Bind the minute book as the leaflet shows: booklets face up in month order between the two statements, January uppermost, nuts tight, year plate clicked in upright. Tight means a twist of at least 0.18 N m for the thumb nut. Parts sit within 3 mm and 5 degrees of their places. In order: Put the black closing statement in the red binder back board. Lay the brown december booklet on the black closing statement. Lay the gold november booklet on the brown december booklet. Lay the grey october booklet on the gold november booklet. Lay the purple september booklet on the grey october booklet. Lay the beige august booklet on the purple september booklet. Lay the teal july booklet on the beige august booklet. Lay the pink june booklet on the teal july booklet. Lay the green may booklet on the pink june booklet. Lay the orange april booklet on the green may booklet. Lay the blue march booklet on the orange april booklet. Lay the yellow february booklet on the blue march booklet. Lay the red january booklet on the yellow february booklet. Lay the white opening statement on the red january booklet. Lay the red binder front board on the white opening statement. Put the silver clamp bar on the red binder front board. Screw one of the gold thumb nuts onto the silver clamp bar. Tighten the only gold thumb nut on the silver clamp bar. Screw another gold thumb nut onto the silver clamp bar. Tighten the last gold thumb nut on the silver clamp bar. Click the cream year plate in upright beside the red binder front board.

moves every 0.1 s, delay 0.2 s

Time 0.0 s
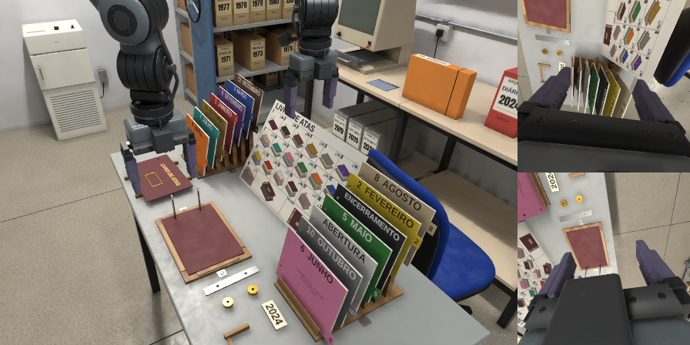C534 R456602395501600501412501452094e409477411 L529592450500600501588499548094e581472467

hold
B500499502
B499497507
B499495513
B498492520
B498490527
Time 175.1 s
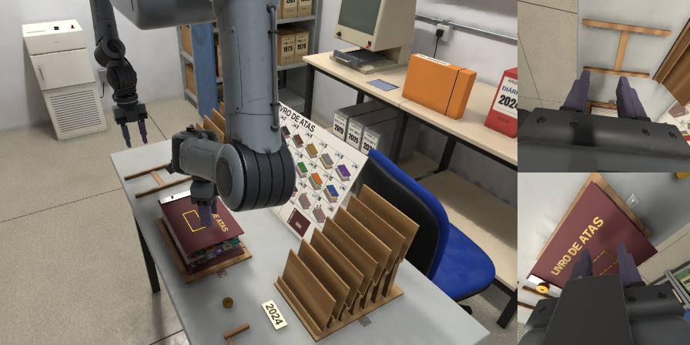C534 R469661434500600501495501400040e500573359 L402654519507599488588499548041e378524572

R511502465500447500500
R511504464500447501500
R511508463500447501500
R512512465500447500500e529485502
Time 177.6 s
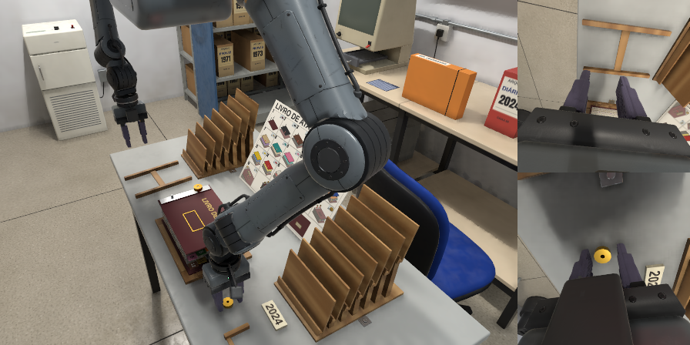C534 R482690393500600499588501548040e529565361 L402654519507599488588499548041e378524572

hold
hold
hold
hold
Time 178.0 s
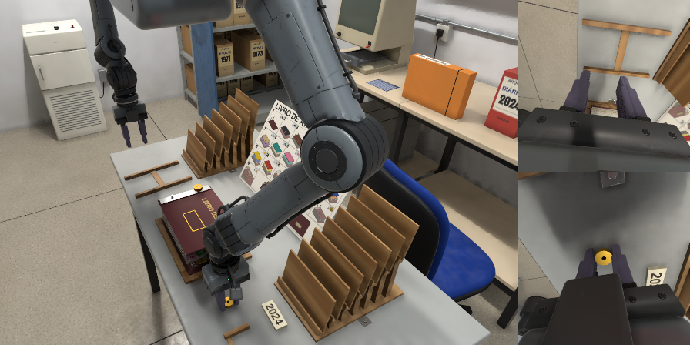C534 R481691393500600499588501548024e529565362 L402654519507599488588499548041e378524572

hold
R500492501
R499482504500498500500e509493497
R495475510500489500500
R490472518500478500500e509495502
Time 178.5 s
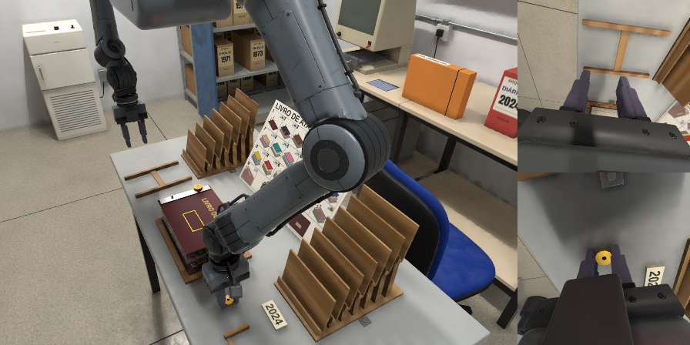C534 R481688393500600499588501548024e529565361 L402654519507599488588499548041e378524572

R486472523500464500500e504499503
R485472525500453500500e505502508
R484473526500449500500e505505512
R484474526500449500500e504507516
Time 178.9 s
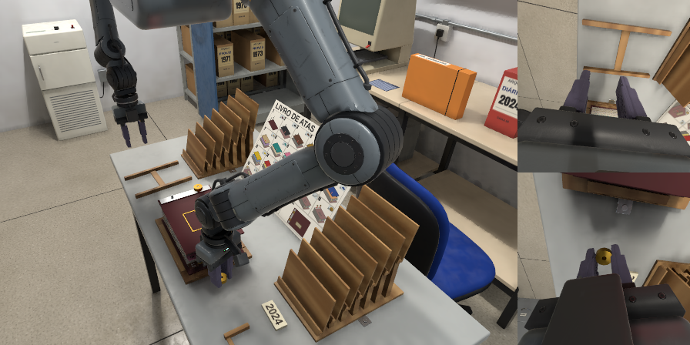C534 R477676401500600499560501580024e533562362 L402654519507599488588499548041e378524572

R481477526500448500500e508510527
R481481528500448500500
R480485531500448500500
R480489532500448500500
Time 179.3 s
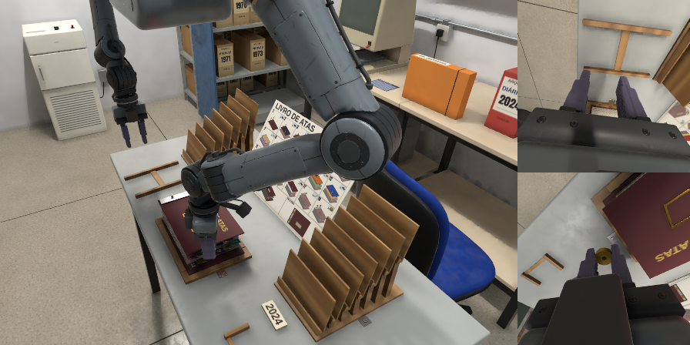C534 R470665413501600499486501599024e536565370 L402654519507599488588499548041e378524572

R480493533500448500500
R480496534499449500500
R480499533499449500500
R480501532500449500500
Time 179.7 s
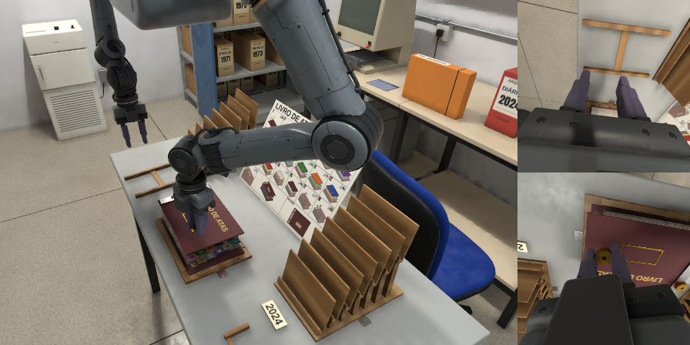C534 R461661428502600501419501559024e536572386 L402654519507599488588499548041e378524572

R482502534500449500500
R482501534499448500500
R481500533499448500500
R480499532500451500500e477504545
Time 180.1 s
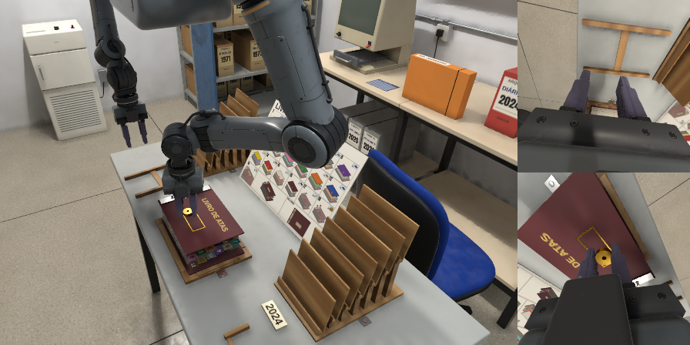C534 R453661443501600501401501484024e525580399 L402654519507599488588499548041e378524572

R480498533500460500500
R480498532499471500500
R481501530500485500500
R482504524
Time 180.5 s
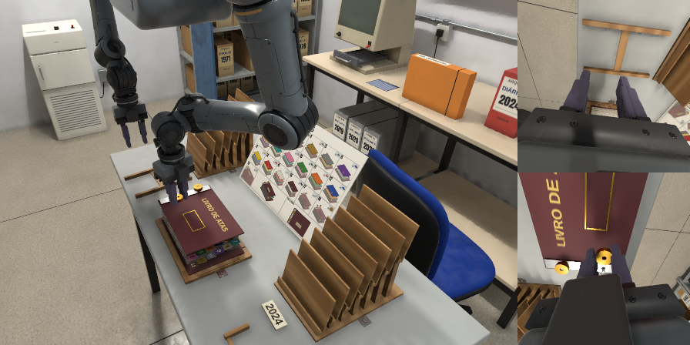C534 R444661457500600502433501426024e514582419 L402654519507599488588499548041e378524572

R489507515500500500500
R496508507
R500505503
hold
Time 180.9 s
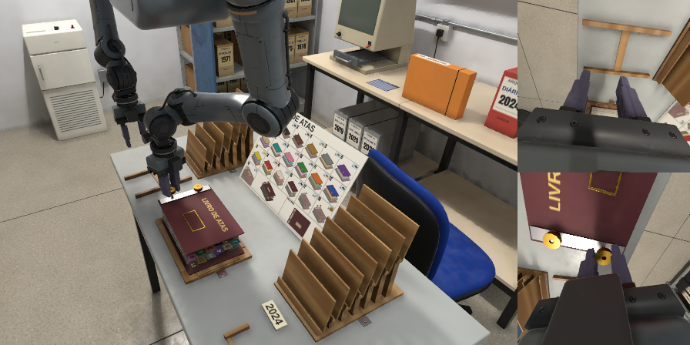C534 R438663467500600501440501420024e506581430 L402654519507599488588499548041e378524572

hold
R500500500
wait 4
R500501500
R500503499
R500504499
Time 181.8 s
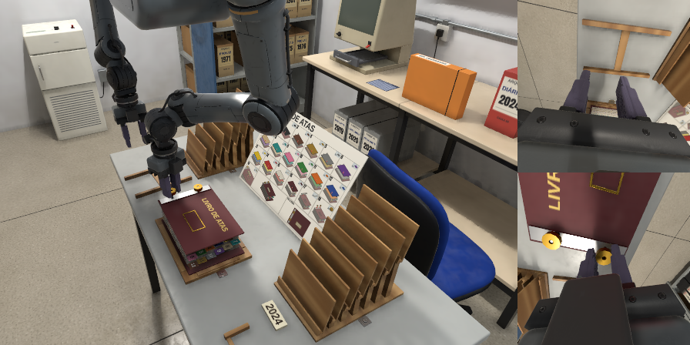C534 R438664467500600501440501420024e506581431 L402654519507599488588499548041e378524572

R500504500
R500504501
hold
R501502501
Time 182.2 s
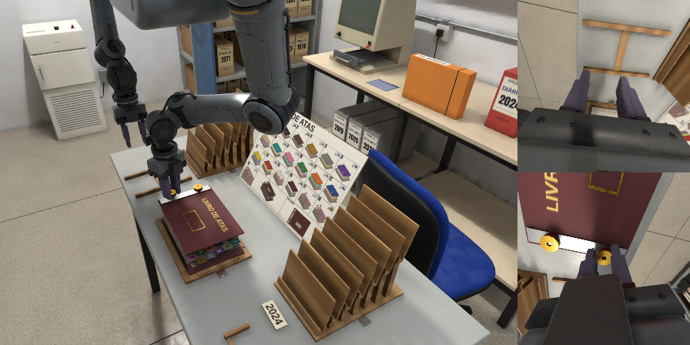C534 R438666467500600501439501420024e506580432 L402654519507599488588499548041e378524572

R501502500
R500500500
R500500501500500500500
hold
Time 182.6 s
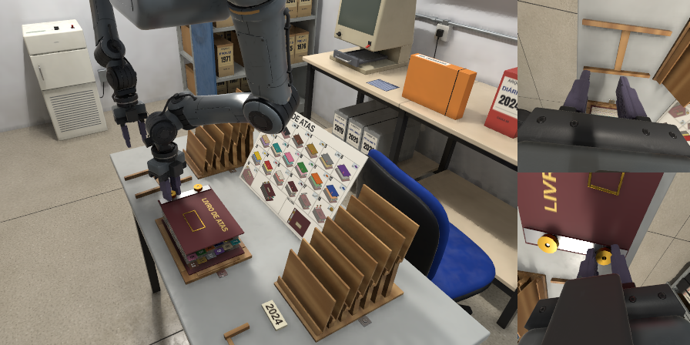C534 R438666467500600501440501420024e506580432 L402654519507599488588499548041e378524572

hold
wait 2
R500500501500525500500
R500500500500550500500
R501500500501558500500
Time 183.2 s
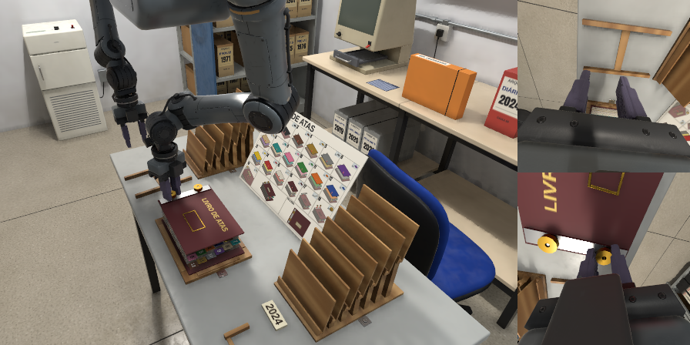C534 R438666467500600501436501423024e506580432 L402654519507599488588499548041e378524572

R501500500500559500500
R501500500500559500500
R501500500500559500500
R501500500500559500500
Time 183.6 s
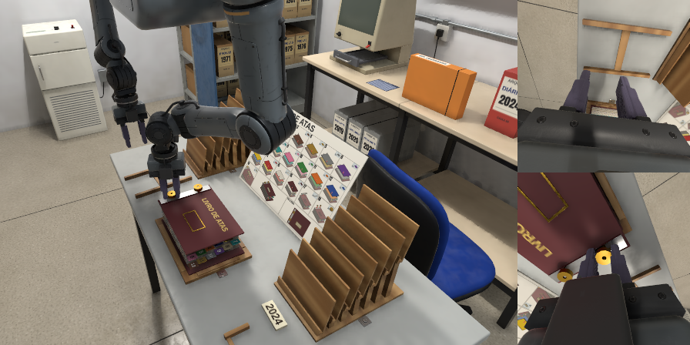C534 R438667467501600501400501500023e503584418 L402654519507599488588499548041e378524572

R501500500500559500500
R501500500500559500500
R500500500500560500500
R500500500500560501500
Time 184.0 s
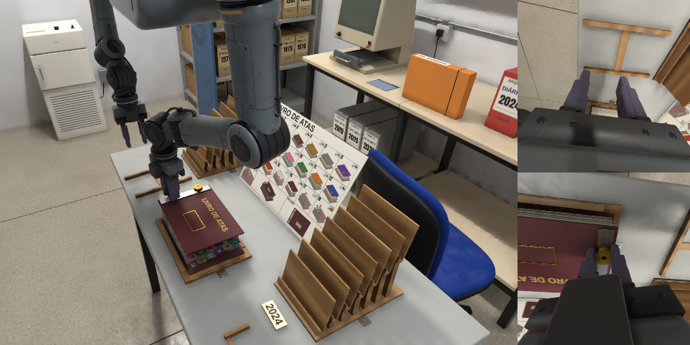C534 R438667466502600500438501578023e500586408 L402654519507599488588499548041e378524572

R501500500500559501500e485500483
R501500499500558500500
R501500499500559500500
R501500499500559500500
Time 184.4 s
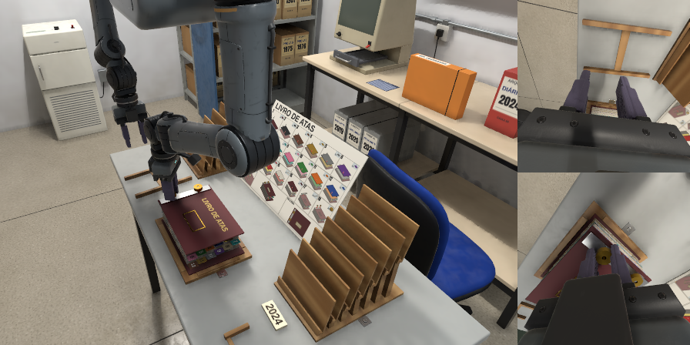C534 R438667466501600499523501597023e495586401 L402654519507599488588499548041e378524572

R501500499500559500500
R501500499500559500500
R501500500500559500500
R501500500500558501500
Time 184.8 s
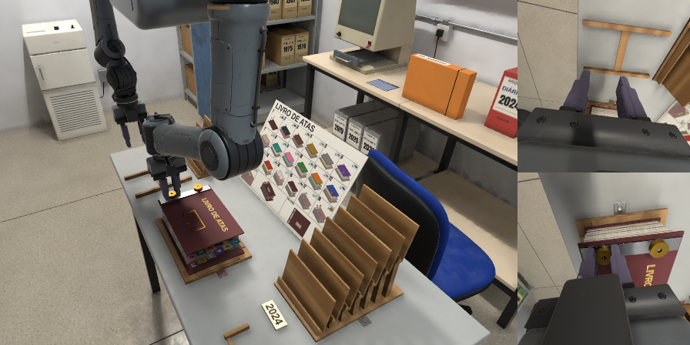C534 R437667466500600499590501543023e487586397 L402654519507599488588499548041e378524572

R501501500500559501500
R501501500500558500500
R501501500500558500500
R501501500500558501500
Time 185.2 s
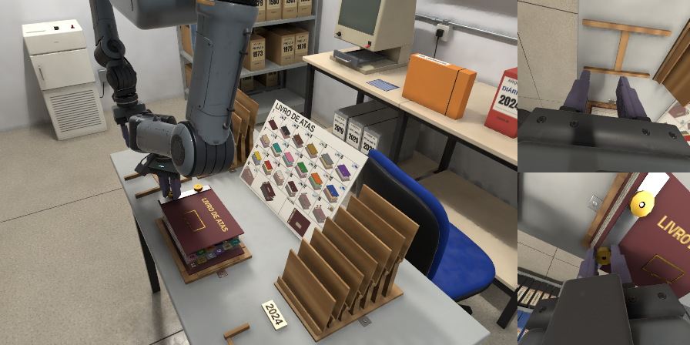C534 R437667467499600500590501456023e475584395 L402654519507599488588499548041e378524572

R500501500500558500500
R500501500500559500500
R501501500500559500500e465482502
R500501499500558500500
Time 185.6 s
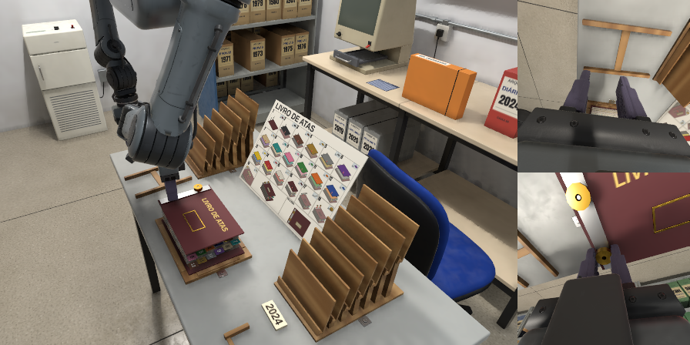C534 R438667467499600501522501402023e457578394 L402654519507599488588499548041e378524572

R500501499500554500515e481488502
R500501499500534500510
hold
hold
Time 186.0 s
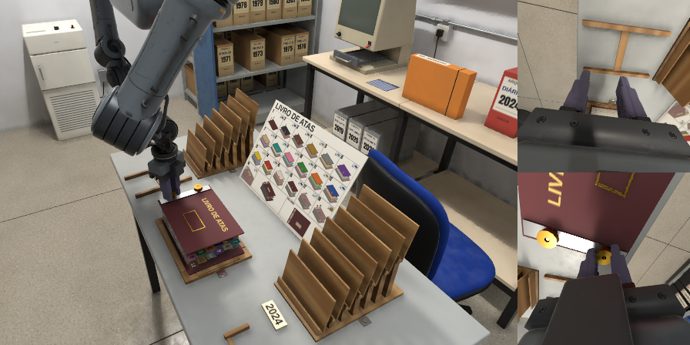C534 R438667467500600501443501418023e444571395 L402654519507599488588499548041e378524572

hold
hold
hold
R500500501500500500500
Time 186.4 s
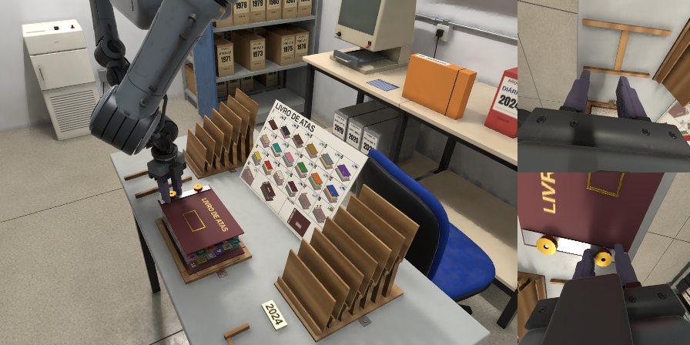C534 R438667466500600501440501420033e444570395 L402654519507599488588499548041e378524572

R500500501500496500500
R500499501500475500500
R500499500500453500500e528517494
R501500500500443500500
R501500499500441500500
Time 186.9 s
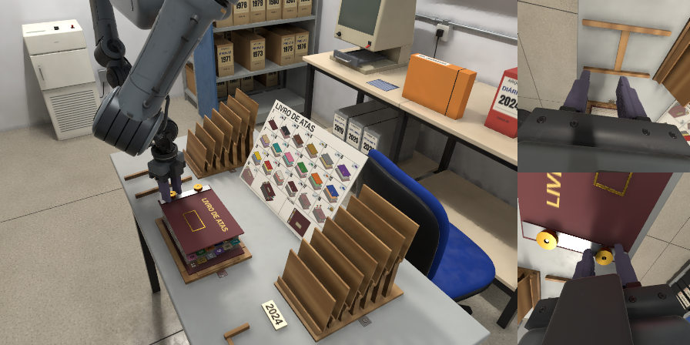C534 R438667467500600501454501411033e446572395 L402654519507599488588499548041e378524572

R500500500500442501500e538517500
R500500500499442501500
R501500500500441500500
R500500500500441500500
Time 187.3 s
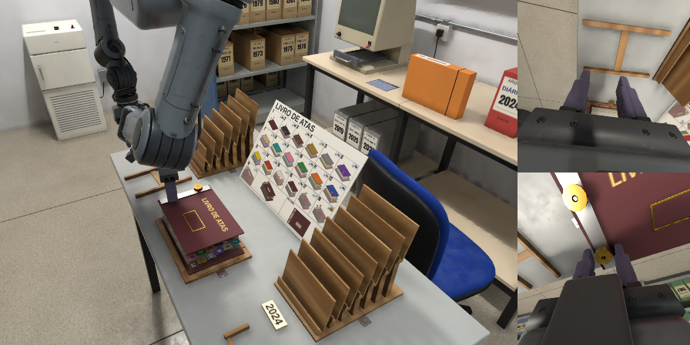C534 R437667467499600501539501408033e462580394 L402654519507599488588499548041e378524572

R500500500500442500500
R500500501500442501500
R499500501499442501500
R500500500499442500500
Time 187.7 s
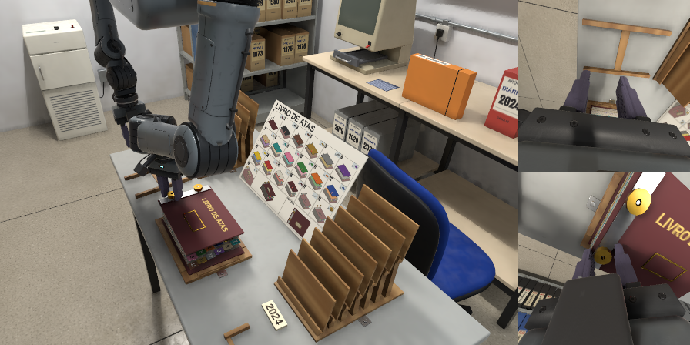C534 R438667466500600500596500473033e478585395 L402654519507599488588499548041e378524572

R500500501500442501500
R500500500500442501500
R499500500500442501500
R500500501500441501500
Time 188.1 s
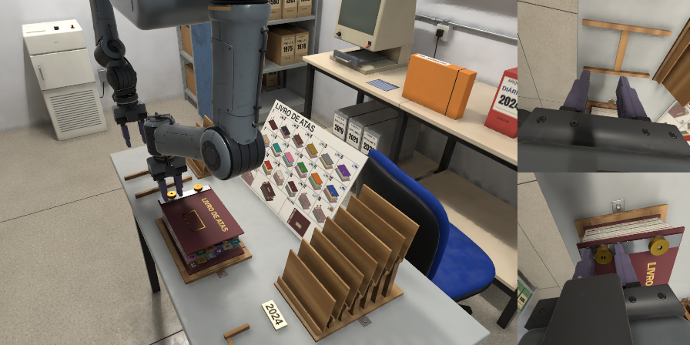C534 R438667466500600498581501559033e489586398 L402654519507599488588499548041e378524572

R500499500500442500500
R500499500500442500500
R499500500499442501500
R500500500499442501500
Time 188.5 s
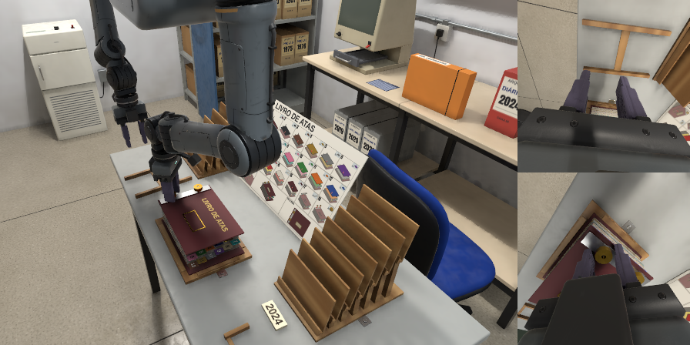C534 R438667466501600499505501600033e496586402 L402654519507599488588499548041e378524572

R500500500500442500500
R500500500500442500500
R499500501500442500500
R499500501499442500500
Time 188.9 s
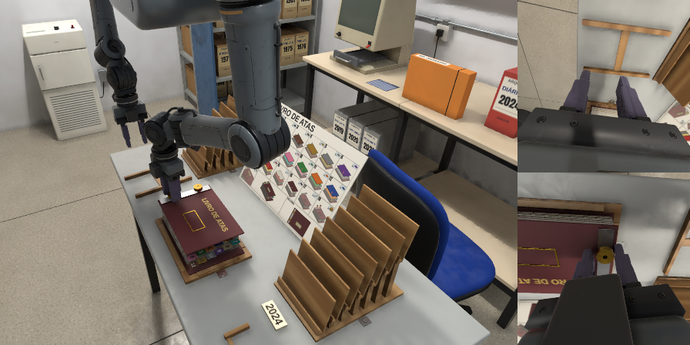C534 R438667466502600500425501566033e501586409 L402654519507599488588499548041e378524572

R500500500499442500500
R499500500499442501500e508492532
R500500500499442500500
R500500500499446500467e504491527
